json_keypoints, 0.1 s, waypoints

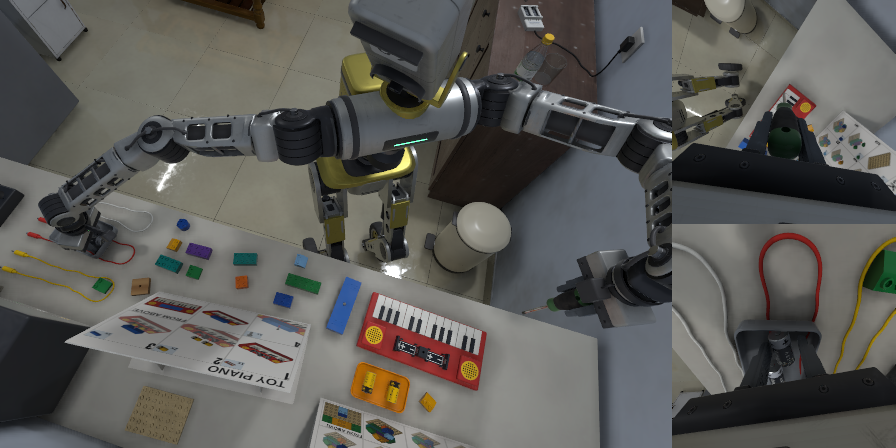R -8 -804 24, -7 -20 -98, 94 -34 0, 37. L 488 177 352, 0 0 -100, 98 -18 -1, 33. Base. Camera 477 -294 937, -37 16 -92, 27 96 6
{"right": {"points": [0.6, -779.3, 141.2, -35.2, -793.9, 24.0, 18.6, -813.6, 24.0]}, "left": {"points": [488.2, 176.8, 472.3, 513.5, 172.6, 352.1, 461.8, 182.0, 352.4]}, "base": [0.0, 0.0, 0.000]}

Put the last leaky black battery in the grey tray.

{"right": {"points": [3.6, -769.6, 180.0, -32.4, -784.5, 62.9, 21.4, -804.0, 62.9]}, "left": {"points": [487.8, 176.9, 472.2, 508.5, 173.2, 352.1, 466.6, 181.1, 352.2]}, "base": [0.1, -0.1, 0.000]}
